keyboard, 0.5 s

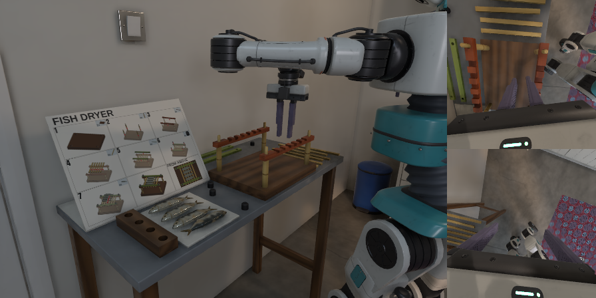R 733 149 1107, 0 100 0, 82 0 -57, 128. L 208 260 973, -1 100 0, 86 1 -51, 25. Base. Camera 412, 0 31 95, 100 0 0

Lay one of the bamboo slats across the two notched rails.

L> d18 f27 w37 q21
